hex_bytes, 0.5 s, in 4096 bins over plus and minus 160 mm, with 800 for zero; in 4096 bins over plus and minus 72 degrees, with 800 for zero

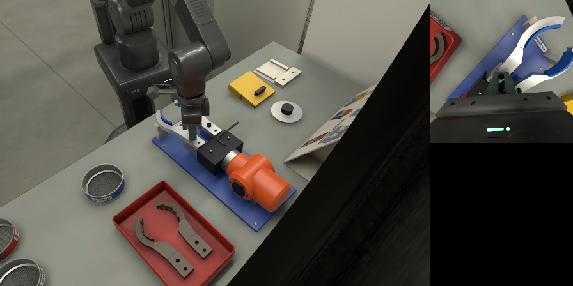R -49 622 566, 1 100 0, -10 0 100, 12. Base. Camera 723, 1 76 65, 100 -2 0

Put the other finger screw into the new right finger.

7FB8097F580A7FDE36EBD800800800
